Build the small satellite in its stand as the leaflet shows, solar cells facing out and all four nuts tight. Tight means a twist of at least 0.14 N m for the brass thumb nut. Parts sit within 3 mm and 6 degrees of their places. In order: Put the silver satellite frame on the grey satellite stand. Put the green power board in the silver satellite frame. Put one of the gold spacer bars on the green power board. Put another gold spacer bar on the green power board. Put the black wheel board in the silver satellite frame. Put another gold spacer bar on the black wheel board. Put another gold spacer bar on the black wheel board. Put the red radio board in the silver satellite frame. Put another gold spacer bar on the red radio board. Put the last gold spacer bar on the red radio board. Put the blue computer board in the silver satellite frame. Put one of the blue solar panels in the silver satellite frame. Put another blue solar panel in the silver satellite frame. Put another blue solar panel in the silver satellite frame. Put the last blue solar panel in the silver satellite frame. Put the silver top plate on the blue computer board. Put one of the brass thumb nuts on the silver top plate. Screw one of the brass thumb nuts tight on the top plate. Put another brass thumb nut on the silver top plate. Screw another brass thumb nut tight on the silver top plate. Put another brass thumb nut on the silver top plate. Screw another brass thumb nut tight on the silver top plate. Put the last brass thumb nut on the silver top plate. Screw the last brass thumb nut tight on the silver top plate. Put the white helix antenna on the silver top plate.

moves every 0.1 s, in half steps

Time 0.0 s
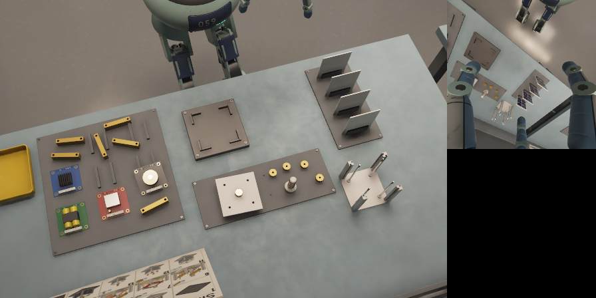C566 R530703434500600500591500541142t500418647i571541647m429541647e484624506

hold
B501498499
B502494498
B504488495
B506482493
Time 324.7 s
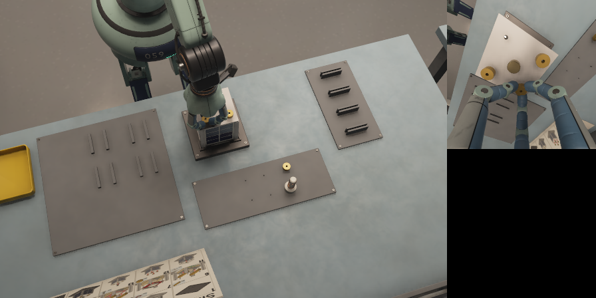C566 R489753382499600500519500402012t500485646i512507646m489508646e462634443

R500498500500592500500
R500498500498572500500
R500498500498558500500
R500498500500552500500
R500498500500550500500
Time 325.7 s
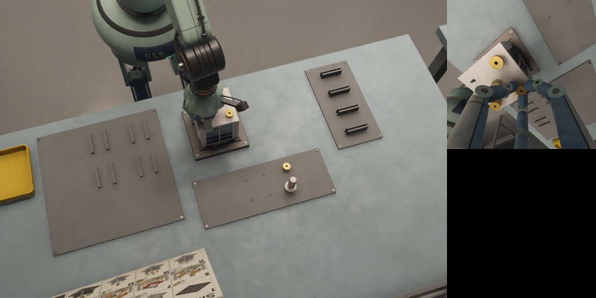C566 R489753382500600500421500439012t500485646i513506646m490509646e462634443

R502498500500550500500
R500498500500550500500i473487481m522478481
R500498500500544500500
R502498500500530500500
R502498500500522500500i472489481m520477481
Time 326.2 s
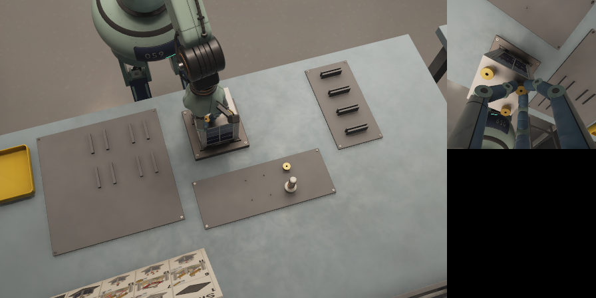C566 R489753382500600500404500473012t500485646i514505646m491509645e462634443

R500498500500518500500
R500500500500492500500
Rm518476481
hold
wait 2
R502500500500504500500t501522487i472490480m519476481
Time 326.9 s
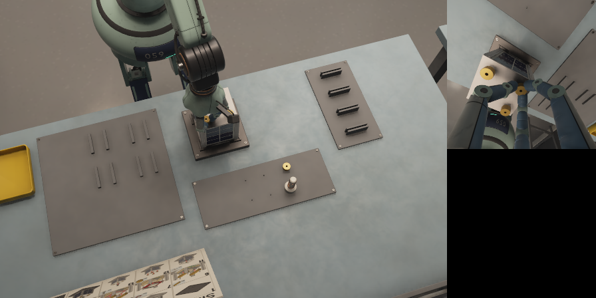C566 R489753382500600500404500471012t500485646i513506646m490508645e462634443

R502498500500510500500
R500498500500514500500
R500498500500514500500t501522487i472490481m518475481
R500498500500512500500
hold
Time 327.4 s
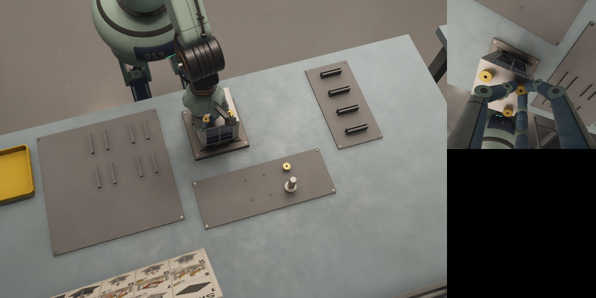C566 R489753382500600500402500481012t500484646i512506645m490508646e462634443

hold
R502498500500502500500
R502496500500506500500t501522487i472490482m517474482
R500496500500512500500
R500496500500516500500
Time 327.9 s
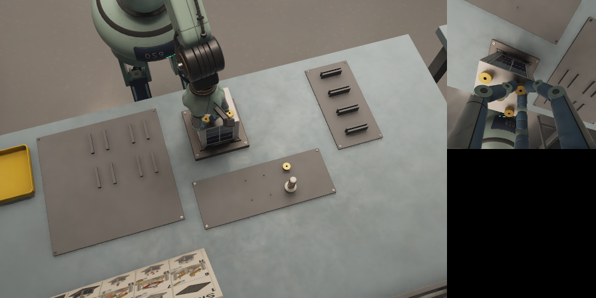C566 R489752382500600500401500487012t500484646i511507645m489507646e462634443

R502496500500514500500
R502496500500508500500
R500496500500504500500t501523487i474489483m518474481
hold
hold
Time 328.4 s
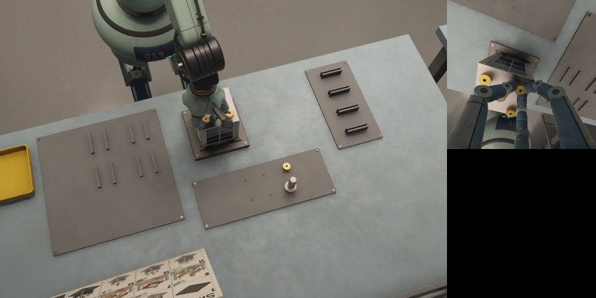C566 R489752382500600500400500491012t500484646i511507645m489507646e462634443

R500496500500498500500t501518491i480491488m517482486
R500496500500494500500t500506497i493497496m505493496
R500496500500486500500t500499500i501501500m499501500
R500494500500482500500t500497500i503502500m497501500
R500496500500488500500t500497500m497501500
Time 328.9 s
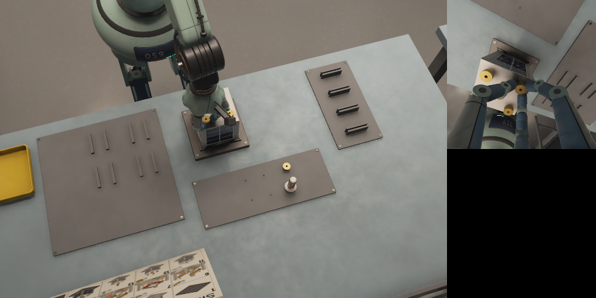C566 R489752382500600500402500480018t500481646i513509646m487509646e462634443

R500498500
Rt500500499
Rt500501500i503501500m497501500
R500498500t500499500m497501500
R502482500500498500500i503501501m497501500
R504464499500494500500
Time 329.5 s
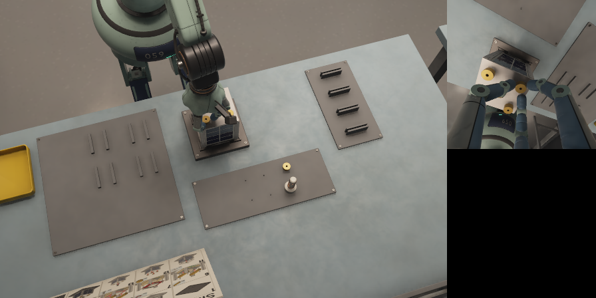C566 R489750382500600500402500479023t500480646i517510646m483510646e461633444

R517460495500482500500
R535466489500468500500
R557482479500448500500
R573500472500434500500
R576510469500432500500
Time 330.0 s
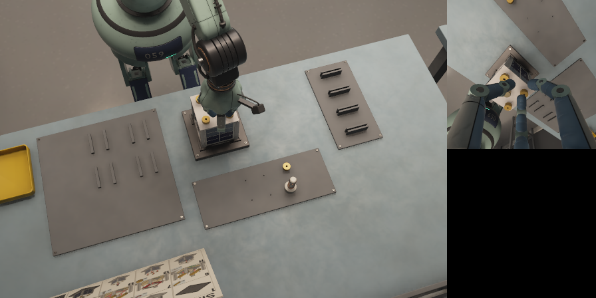C566 R501743378499600500417499444025t500479646i518511647m482510646e465635443

R574514470500430500500
R569528473500434498500
R566544477500436498500
R570556476500432498500
R574564477500430500500
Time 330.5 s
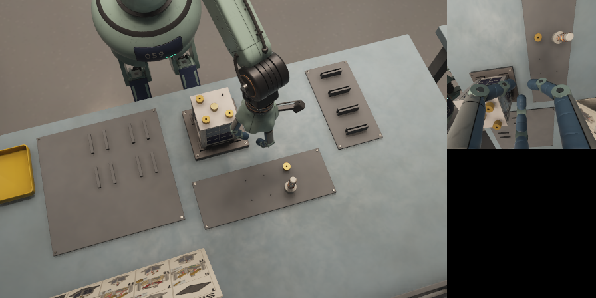C566 R521753370499600501468500405025t500479646i518511647m482510646e478646431

R574570477500432500500
R568572475498436498500
R560562476498444498500
R550548478500454498500
R538536483500464498500
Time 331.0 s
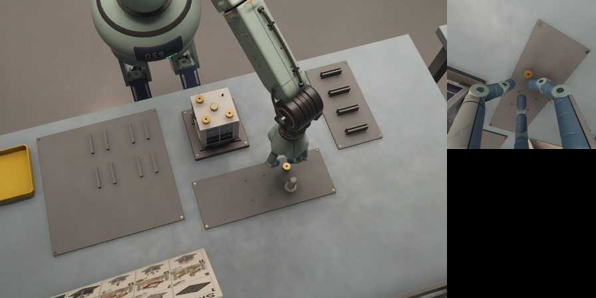C566 R538770364499600501524501403025t500479646i518511647m482510646e491663421

R524526491498476498500
R511514496498488498500
hold
hold
hold
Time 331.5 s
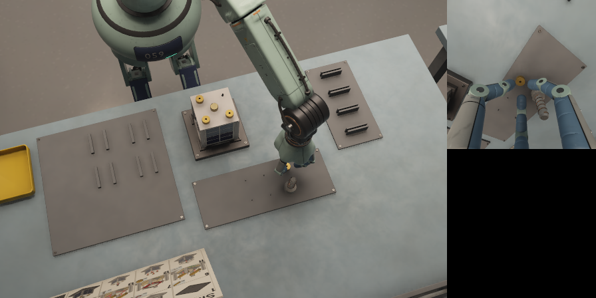C566 R541773362500600500535500406025t500479646i518511647m482510646e493667419

hold
R498516502t500497500i503501500m497502500
R495534503498498500500
R498536502
R500528500
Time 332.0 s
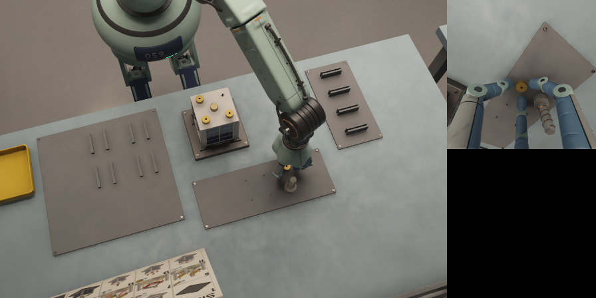C566 R541780363500600500536500407031t500476646i520511647m480512646e494669419

R500514500
R500504500
R500500500
hold
Rt500504500i495497500m504498500
hold
Rt500504500m504497500
